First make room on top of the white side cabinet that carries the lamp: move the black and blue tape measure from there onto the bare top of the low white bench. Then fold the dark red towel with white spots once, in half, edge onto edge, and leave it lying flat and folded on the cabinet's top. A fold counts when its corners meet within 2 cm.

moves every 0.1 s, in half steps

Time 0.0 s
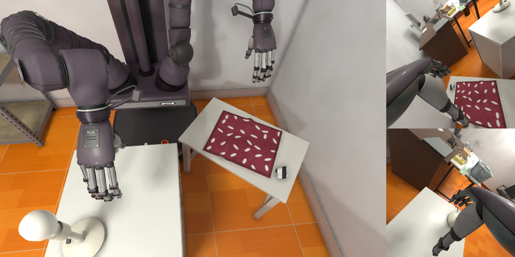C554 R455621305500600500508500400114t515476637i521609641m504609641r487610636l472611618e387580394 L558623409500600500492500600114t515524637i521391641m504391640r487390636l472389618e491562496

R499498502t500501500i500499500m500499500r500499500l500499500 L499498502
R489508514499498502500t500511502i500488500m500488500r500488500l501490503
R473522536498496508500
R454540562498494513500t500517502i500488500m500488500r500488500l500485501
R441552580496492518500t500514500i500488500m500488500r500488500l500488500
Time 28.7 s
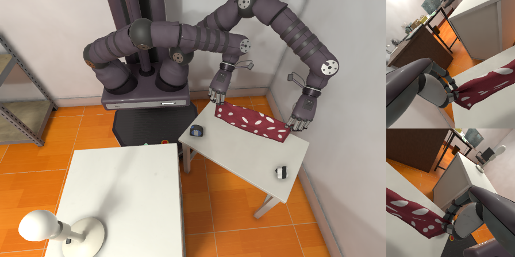C554 R534673410499600498457498410001t516524639i521539639m507539639r488542636l473545620e459598420 L603673377499600499543502590000t515470640i522455642m502458640r488458636l473456621e551583448

R394428462505488498500 L406430492504488497500
R382422458505486498500 L395422491505486498500
R378420454504486500500 L391420491504486500500
R374420452504486500500 L388418492504486500500
R373420454504486500500 L388418492504486500500
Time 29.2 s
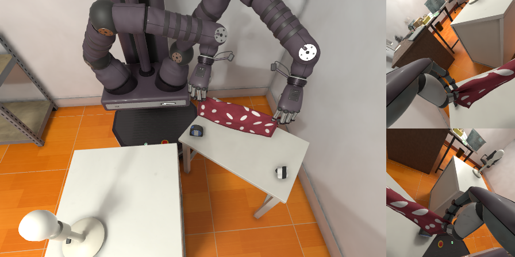C554 R514660403501600501465501406000t516524639i521539639m507539639r488542636l473545620e435580412 L585660376500600501535499594000t515470640i522455642m502457640r488458636l473456621e535569454

R373418454504486500500 L386418491505486498500
R373418454504484500500 L385418490505484498500
R374422452504484500500 L384420492505484498500
R372426453504486500500 L381424493504484500500
R368434451504486500500 L377432491504486500500
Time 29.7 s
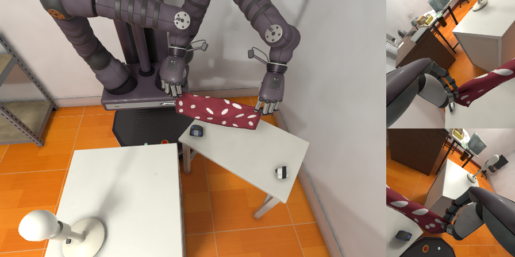C554 R487643394501600505476505403000t516524639i521539639m507539639r488542636l473545620e405568413 L561643375501600505524495597000t514470640i522455642m502457640r488458636l473456621e516560462

R364440449504486500500 L374440490504486500500e410478538
R361452448504484500500t503538485 L369450490505486498500
R360460449504484500500 L366460488505484498500
R358472448504484500500 L363472489504484500500
R356482448504486500500 L359482487504484500500
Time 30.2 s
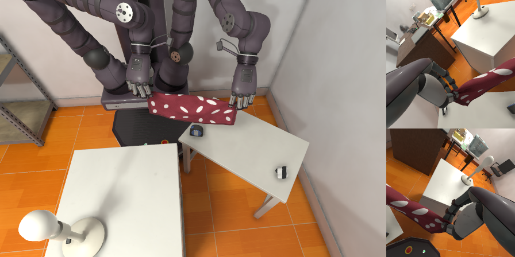C554 R463635385501600508485508401000t516524639i521539639m507539639r488542636l473545620e377561429 L538635373501600508515492598000t514470640i522455642m502457640r488458636l473456621e499557470

R355490447504486500500 L359490487503486499500e417498524
R355498447504486500500 L358498486503486499500
R355500447504484500500 L358502486503486499500
R355502445503484499500 L358504486504484500500
R355502445503484499500 L358504486504484500500e416508508
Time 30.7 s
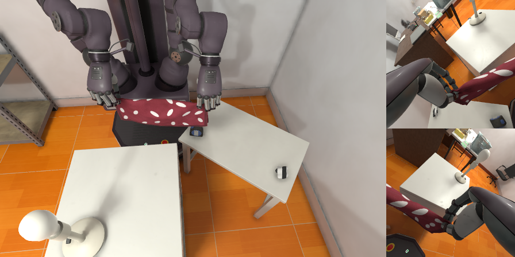C554 R432635375501599511496511401000t517524639i521539639m507539639r488542636l473545620e367560456 L508634371500599511504489599000t514470640i522455642m502457640r488458636l473456621e484557475

R356504443502486501500 L357506483504484502500e414510503
R361508439502486501500e479508530 L362510477502486501500e414512494
R369512431502486501500e470510498 L368514469502486501500
R386520424502488501500 L386520455502488501500
R405526416502490501500 L406526443502490501500
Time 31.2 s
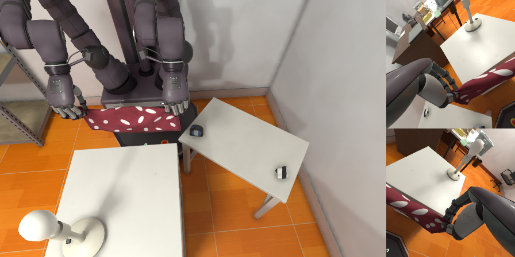C554 R408636364500599513504513401000t517524639i521539639m507539639r488542636l473545620e363561462 L484636367500599513496487599000t513470640i522456642m502457640r488458636l473456621e468559473

R433536409502492501500 L433536427502492501500
R457542401 L457542415
R481550397 L479550405e475510392
R497554396 L497554401e481514384
R507556399 L508556402e488518383
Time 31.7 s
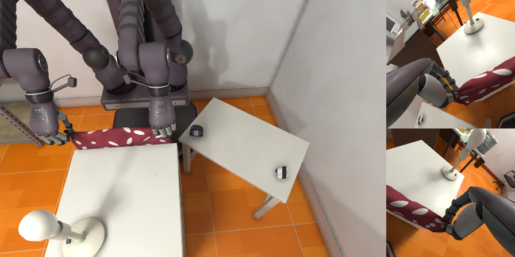C554 R399646343499599514508514401000t517524639i521539639m507539638r488542636l473545620e363562445 L475646349499599514492486599000t513470640i522456642m502457640r488458636l473456621e461561456

R509556404 L513556404
R510556411 L513554410
R511554419e501532402 L514554418
R511556423e493538405 L512554421
R509556427e486546406 L512556426
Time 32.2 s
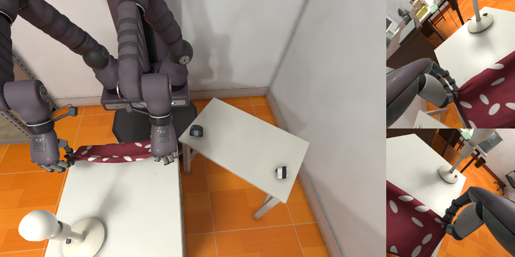C554 R400657326499599514508514401000t517524639i521539639m507539638r488542636l473545620e363566425 L476657332499599514492486599000t513470640i522456642m502457640r488458636l473456621e459566435

R507554430e485548412 L510554429
R509548436e488548421 L509548436
R509540440e489548428 L509542440
R508534442e490548435 L508534442
R507528445e490548439 L509530444
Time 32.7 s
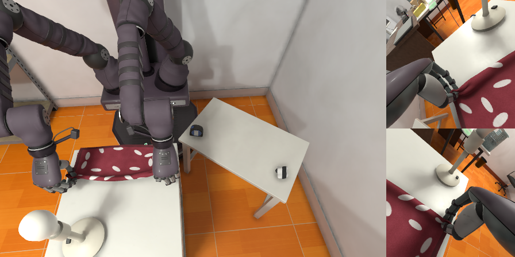C554 R401665314499599514508514401000t517524639i521539639m507539638r488542636l473545620e360575409 L477665320499599514492486599000t513470640i522456642m502457640r488458636l473456621e459572421

R506526447e490548444 L508526448
R506518461e492538456 L506518461e496530458
hold
hold
R501498498
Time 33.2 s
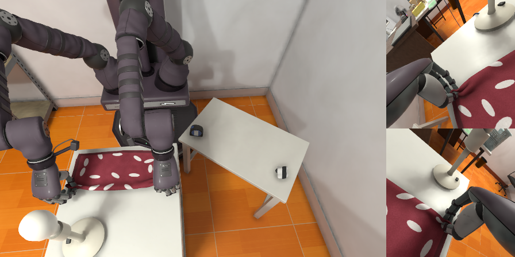C554 R401669307499599514508514401000t517524639i521539639m507539638r488542636l473545620e359581402 L478669313499599514492486599000t513470640i522456642m502457640r488458636l473456621e459577414

hold
hold
L502498501
hold
hold
L504498502
R504496502
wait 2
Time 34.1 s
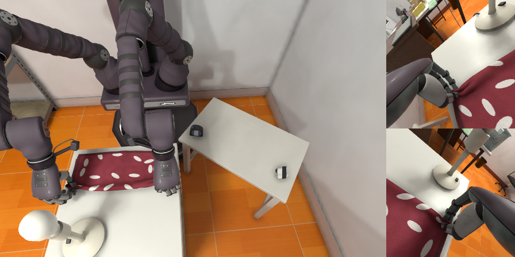C554 R402669307499599514508514401000t517524639i521539639m507539638r488542636l473545620e359582402 L478669313499599514492486599000t513470640i522456642m502457640r488458636l473456621e459577414

R501498503
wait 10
Rt502533488i497488492m498495497r499503501l500504501 Lt505462484i496518489m503508495r499497500l499496501
Rt500514496i500508499m498512501r499511501l499516502 Lt503486495i499498497m502492499r499486501l499482502
R502496501t499489501i501525502m498531503r498532502l499527502 Lt502515500i500476500m500472502r498473502l498470501
Rt499479501i501536502m499533503r498534501l499529500 Lt501528500i499468500m501471501r500467501l499470499
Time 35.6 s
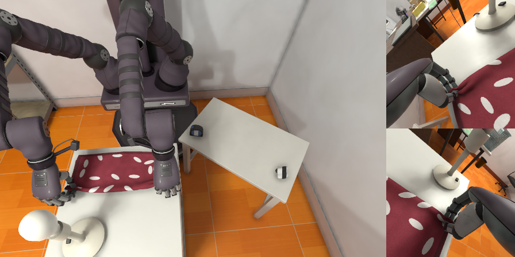C554 R401669307499599514508514401007t516528638i521549639m505551640r487555637l472560622e359582402 L478669313499599514492486599005t515468639i522448641m503447641r486444637l471439623e459577414

Rt499472501i499532500m499524500r501524499l501519499 Lt501533500i498471499m502476499r501478499l501482498
Rt499486500i499518499m499515499r502510498l501509499 Lt500518499i499484499m502486498r502487498l502490499
Rl501506499 Lt500504499i499495499m500493499l501495499
Rt500501500i500500501 Lt499498500
Rt500501500 Li500501500
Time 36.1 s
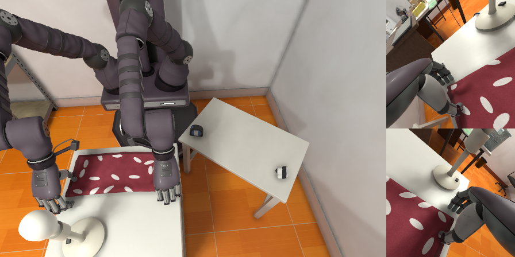C554 R402669307499599514508514401061t515504640i521580640m504580640r488580636l473581621e359582402 L478669313499599514492486599062t515497639i521420640m504420640r488420636l472418621e459577414

Lt500499500
hold
L502496501
R499496502
hold
L501496503
R501496503
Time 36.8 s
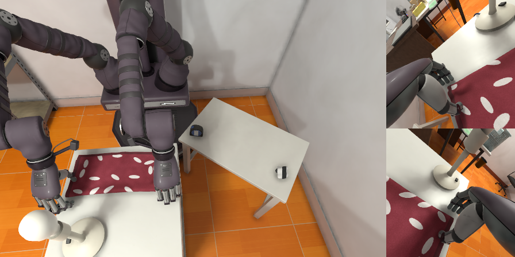C554 R401669307499599514508514401060t515504640i521579641m504580640r488580636l473582621e359581402 L478669313499599514492486599060t515496639i521421640m504420640r488420636l472417620e459577414

R501480503 L501482503
R503454504496500500500 L501456503496500500500
R502430510494500499500 L500430509494500499500
R500416522492500498500 L500416522492500498500
R500410540492500498500e488464556 L499412542492500498500
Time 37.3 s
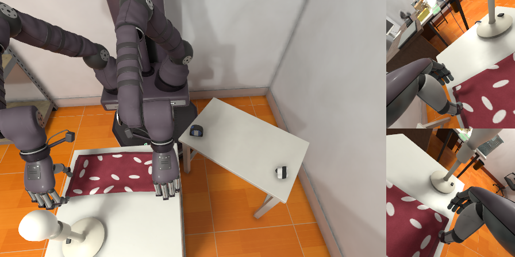C554 R401659308500599511508511401060t515504640i521579641m504580640r488580636l473582621e359578406 L478659314499599510492490599060t515496639i521421640m504420640r488420636l472417620e459574418

R501406561492500498500e487456576 L499406562492500498500
R500408573493500501500 L500408573494500499500
R501414576493500501500 L499414575494500499500
R501434563 L501436563496500500500
R500460540 L500460540
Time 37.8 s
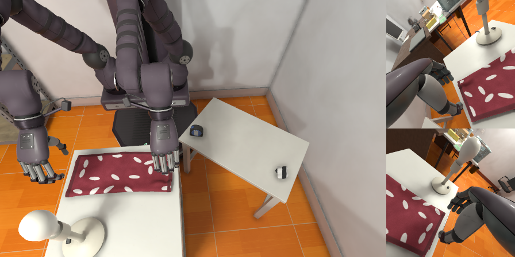C554 R402643321500600505507505400060t515504640i521579641m504580640r488580636l473582621e358569422 L478643327500600505492495600060t515496639i521421640m504420640r488420636l472417620e460565435

hold
R501492507
hold
hold
hold
hold
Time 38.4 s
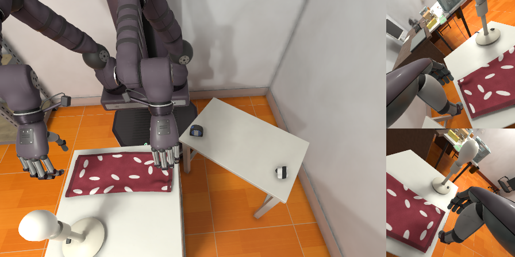C554 R402642322499600506508506400060t515504640i521579641m504580640r488580636l473582621e358568425 L478641328500600506492494600060t515496639i521421640m504420640r488420636l472417620e460564438

R498518528487500498500t500506500i500494500m500494501r500494500l500495500
R495542556473500496500t500512500i500487500m500488501r500488500l500489500
R493562583462500497500t500512500i500487500m500488500r500488500l500489500
R494570595458500495500i500494500m500494500r500495500l500494500
R496564585462500495500i500496500m500495500r500496500l500495500
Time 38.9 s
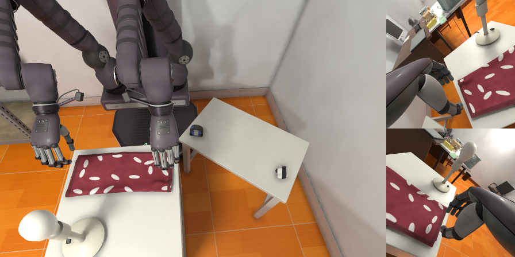C554 R401651332500599486507486401036t515517640i521567641m504568641r488568636l473571621e361563439 L478641328500600506492494600060t515496639i521421640m504420640r488420636l472417620e460564438

R497554570470498497500t500502500m500497500
R500546555478498496500t500498499i500496499m500496499r500497500
R500542547481498497500t500502500i500499500m500499500
R499550535486500497500
R499558524489500499500i500501500
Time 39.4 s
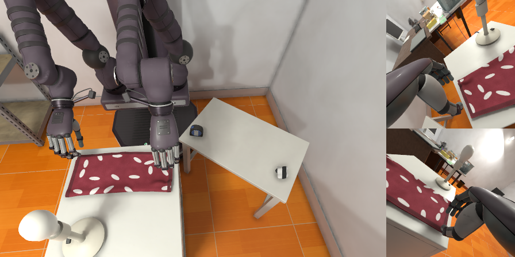C554 R401659341502596473508473404031t515518640i521564641m504565641r488565636l473568621e365560447 L478641328500600506492494600060t515496639i521421640m504420640r488420636l472417620e460564438

R500556509
R504546502
R502536496
R502530496
R501522498
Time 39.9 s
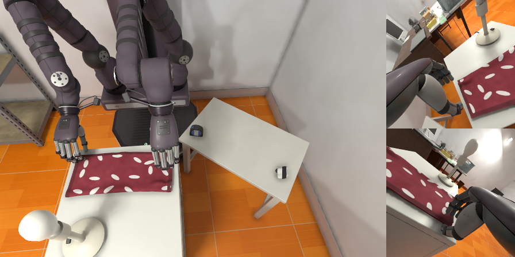C554 R401669342503595470508470405030t515519640i521564641m504565641r488565636l473568621e363562440 L478642328500600506492494600060t515496639i521421640m504420640r488420636l472417620e460564438

hold
R502504501
hold
hold
R501502498
R501500494t501498500 L502498501
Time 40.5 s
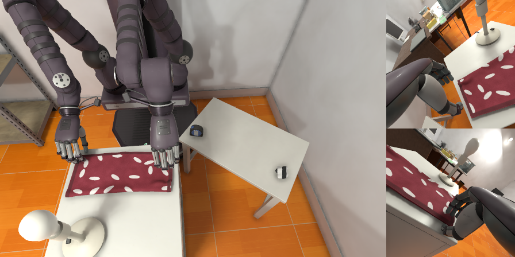C554 R401670342503595470508470405029t514520639i521564641m504565641r488565636l473568621e363562439 L478642328500600506492494600060t515496639i521421640m504420640r488420636l472417620e460564438

R501500489
R500500487
R501500485
R501500485
R501500485t500500501
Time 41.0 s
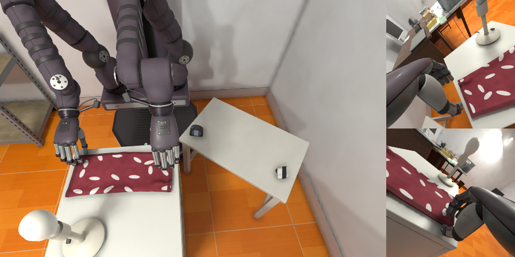C554 R401670339503596470508470405031t515519639i521564641m504565641r488565636l473568621e362563437 L478642328500600506492494600060t515496639i521421640m504420640r488420636l472417620e460565438

R500500487
Rt500501501
hold
hold
R498502499
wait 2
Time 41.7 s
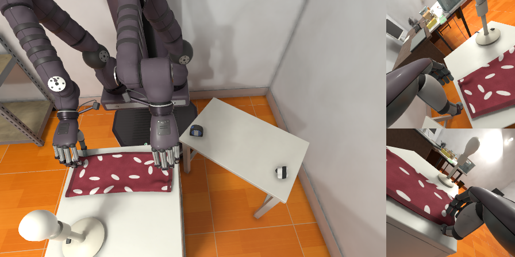C554 R401670337503595470508470405030t516520640i521564641m504565641r488565636l473568621e361564435 L478641328500600506492494600060t515496639i521421640m504420640r488420636l472417620e460564438

Rt499500500
hold
Re491506496
hold
Re482508496
hold
Rt498499499e477510493
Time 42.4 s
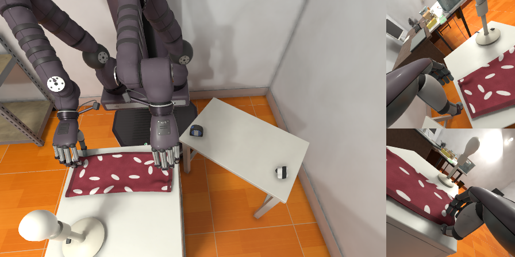C554 R401670337503595470508470405030t516520640i521564641m504565641r488565636l473568621e360564435 L478642328500600506492494600060t515496639i521421640m504420640r488420636l472417620e460565438

hold
R496498505496500500500t499505500i500495500m500494500r500495500l500494500e483506503
R490494515489500499500t500503501e500496518
R487494527483500498500i500495500m500494499r500495500l500494500
R488496534479500498500t500504500i500495500m500496499r500495500l500496500
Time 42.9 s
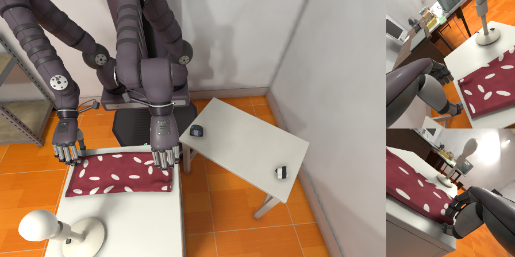C554 R400670339503594467508467406021t515523640i521559641m504559641r488560636l473562621e358565437 L478641328500600506492494600060t515496639i521421640m504420640r488420636l472417620e460565438

R487502536477500498500t500501500i500499500m500499500r500493500l500494500
R490508533475500497500t501515496i500493497m500496498r500494500l500494500e488504505
R494510526479500497500t503528491i499486494m501492497r500495500l500495500e460520491
R497512516484500497500t500504499i500498500m500499500e432536480
R498508508t500505499i500496500m500497500r500497500l500498500e429538481
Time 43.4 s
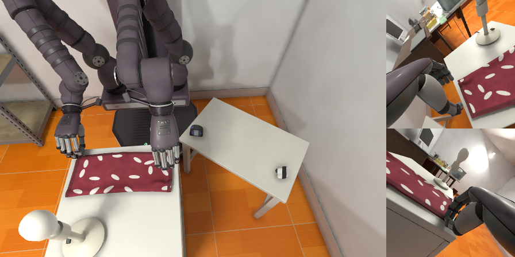C554 R398671344504589454507454412000t516541636i521551638m504552638r488552636l473555621e356565439 L478641328500600506492494600060t515496639i521421640m504420640r488420636l472417620e460565438

Rt499487504i500505502m500504502r500504500l500504500e449528486
hold
Ri500505502
Rt499491502
Rt499490502
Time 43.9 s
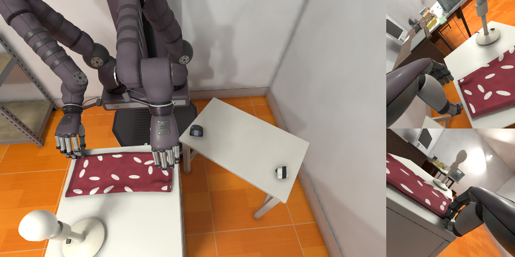C554 R398671343504587451507451413007t515534638i521556641m504556640r488556636l473559621e350569437 L478641328500600506492494600060t515496639i521421640m504420640r488420636l472417620e460564438

Rt499489502
R501500503t499488503
R500498500t499488503
R499496497t499487503
R501498494t499487503
R501500489
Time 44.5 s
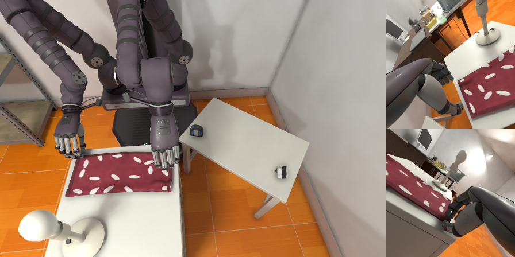C554 R398670343505587451507451413012t515529639i521556641m504556640r488556636l473559621e351568438 L478641328500600506492494600060t515496639i521421640m504420640r488420636l472417620e460564438

R502504487t499489502
R501506485
R500508482
R500508482
R500508482t499494501
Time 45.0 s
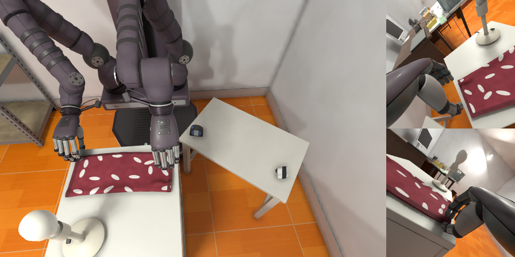C554 R398670340505588452507452413015t515525640i521556641m504556640r488556636l473559621e349569436 L478641328500600505492495600060t515496639i521421640m504420640r488420636l472417620e460564438

R499508484
Rt499495501
hold
Rt500496501
hold
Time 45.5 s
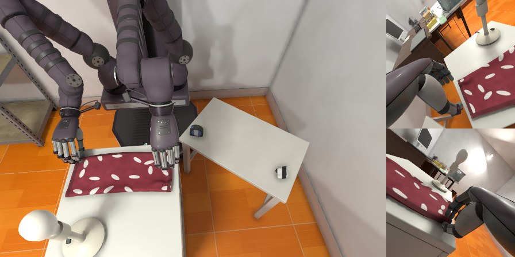C554 R398670338505588452507452413015t515526640i521556641m504556640r488556636l473559621e348571434 L478641328500600506492494600060t515496639i521421640m504420640r488420636l472417620e460564438

Rt500496501
Rt499496501
R500504500t500504500i500495500m500496500r500495500l500494500
R501498498t500505500
R502494496t500505500i500494500m500495500r500495500l500494500
R503492495t500505500i500494500m500495500r500495500l500494500
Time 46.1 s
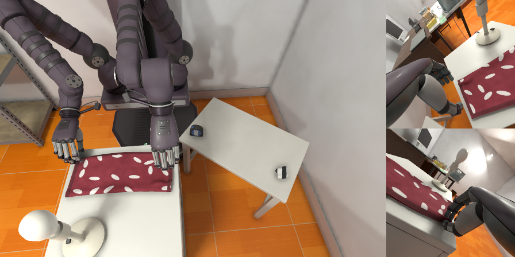C554 R398670338504588452507452413007t515530640i521552641m504552640r488552636l472553621e347571434 L478642328500600506492494600060t515496639i521421640m504420640r488420636l472417620e460565438

R502490496499500502500t500505500i500494500m500495500r500495500l500494500
R502492496t500506500i500494499m500495500r500495500l500494500
R502494496t500507499i500493499m500495500r500495500l500496499
Rt500503499m500494500r500495500
Rt499506498i499496498m500498499
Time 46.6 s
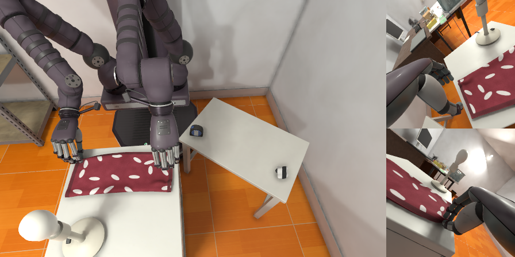C554 R398669336504588452507452413001t516530641i522547643m504546642r488544636l472545620e348571434 L478641328500600506492494600060t515496639i521421640m504420640r488420636l472417620e460564438

Rt501522493i498489494m500495496
Rt503537485i497482490m500492494
Rt505545479i496476487m501488493
hold
Rt505543479i498475486
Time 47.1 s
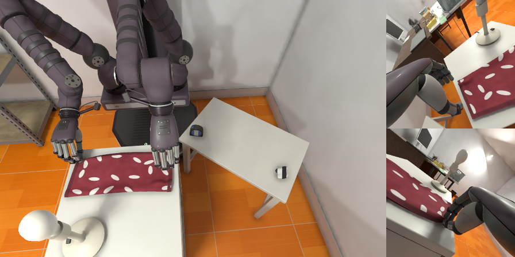C554 R398669336504588452507452413000t515533641i520548642m504546641r488542636l472545620e348571434 L478641328500600506492494600060t515496639i521421640m504420640r488420636l472417620e460564438

hold
Ri495475486
R500494500
R502486496e504496506
R502478492
R503474490
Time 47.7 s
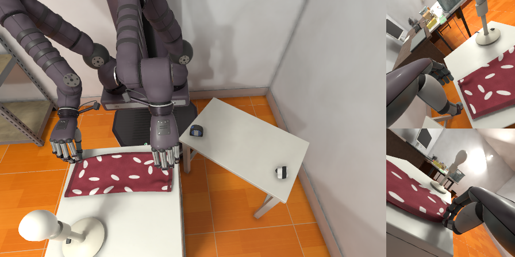C554 R398667336504588452507452413000t517533641i522548642m505545640r488542636l472545620e348570435 L478641328500600506492494600060t515496639i521421640m504420640r488420636l472417620e460564438

R503478490
R501484494
hold
hold
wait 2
R501506507
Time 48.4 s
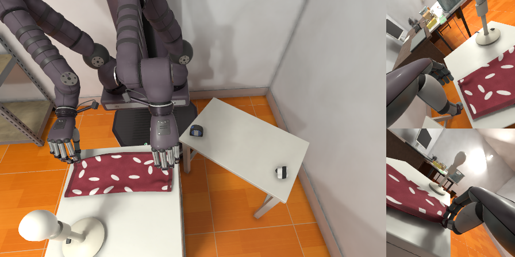C554 R398665334504588452507452413000t517533641i522548642m505545640r488542636l472545620e351568436 L478641328500600506492494600060t515496639i521421640m504420640r488420636l472417620e460564438

R501514512
R501520516
R501522516
R500516513
hold
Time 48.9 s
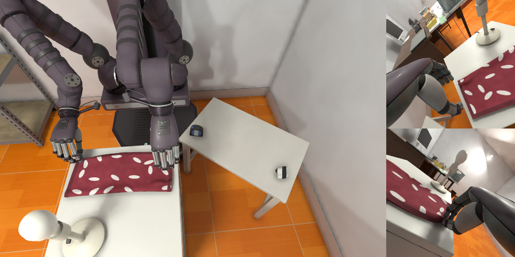C554 R398668336504588452507452413000t517534641i522548642m505545640r488542636l472545620e348570434 L478641328500600506492494600060t515496639i521421640m504420640r488420636l472417620e460564438

hold
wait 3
R502498501
Rt503542479i495476486r500501500
R502496501t501527488i497487492m499499497r499508501l499508501
Rt499500497i499508498m499514500r499521502l500514501
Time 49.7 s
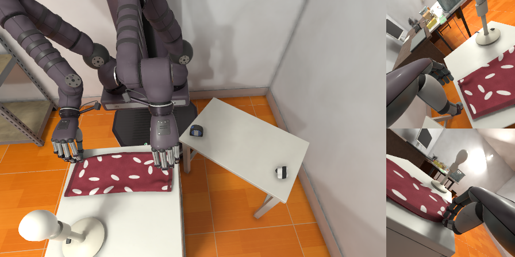C554 R399669337504588452507452413000t517534640i522549642m505545640r487544636l472546620e348571434 L478641328500600506492494600060t515496639i521421640m504420640r488420636l472417620e460564438

R501494503t498482499i499518499m499517500r499524500l499524501
R501492503t499477500i499520499m500523501r501516499l501519500
Rt499478501i499517500r501510498
R501492503t500492500i500506500m500508500l501505499
Rt500499500m500501500
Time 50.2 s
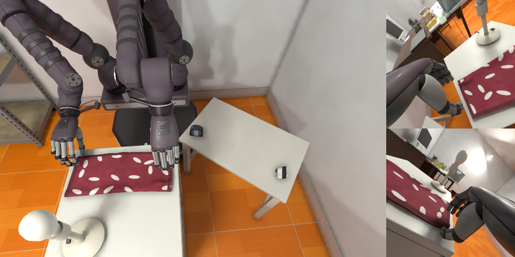C554 R399668337504588452507452413044t515512639i521571640m504571640r488570636l473572621e349569435 L478641328500600506492494600060t515496639i521421640m504420640r488420636l472417620e460564438

R500492500t500502500
Ri500499500
R500488500
R500472500
R501456498502500501500
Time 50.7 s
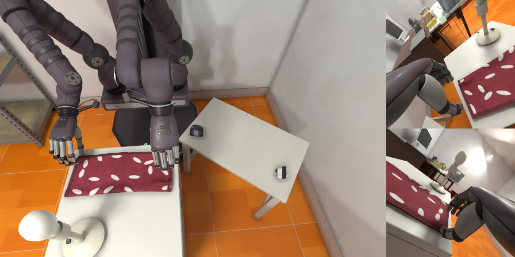C554 R398665337504588452507452413041t515514639i521570641m504570640r488570636l473572621e352568437 L478642328500600506492494600060t515496639i521421640m504420640r488420636l472417620e460564438

R502450487513500502500
R505452476521502503500
R506462465525502503500e492504498
R510470461524500501500e444530473
R510478461524498501500e428542456
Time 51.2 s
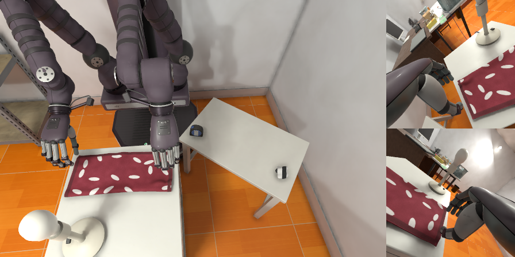C554 R399659333502593462506462408041t515514639i521570641m504570640r488570636l473572621e359564441 L478642328500600506492494600060t515496639i521421640m504420640r488420636l472417620e460565438

R511482454529498501500e418556435
R512486448537498502500e413572413
R515488443543498503500
R515492443545496504500
R514496458536496504500
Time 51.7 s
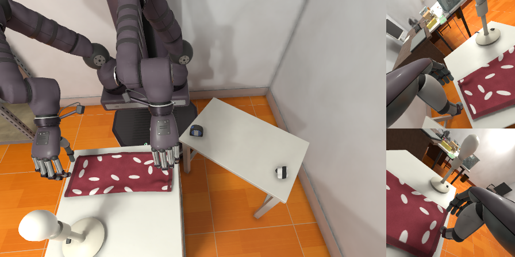C554 R400656323501599485506485401041t515514639i521570641m504570640r488570636l473572621e343577425 L478641328500600505492495600060t515496639i521421640m504420640r488420636l472417620e460564438

R510498476523496502500
hold
hold
hold
hold
R502518505511500501500
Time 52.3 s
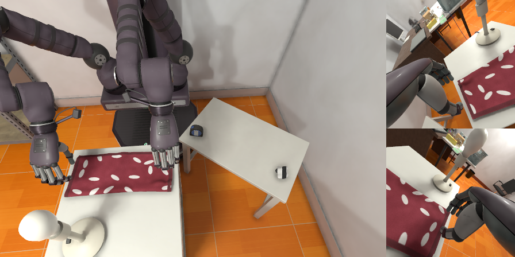C554 R401656320501600495508495400041t515514639i521570641m504570640r488570636l473572621e341583418 L478641328500600506492494600060t515496639i521421640m504420640r488420636l472417620e460564438

R502536510523500502500
R502548510528500502500
R501546507525500503500
R502540505
R502532501
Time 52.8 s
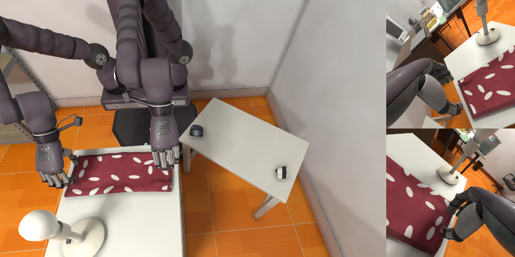C554 R401664322500600509508509401041t515514639i521570641m504570640r488570636l473572621e340588411 L478641328500600506492494600060t515496639i521421640m504420640r488420636l472417620e460564438

R503526499
R502518496
R503512495
R502506492
R503502490
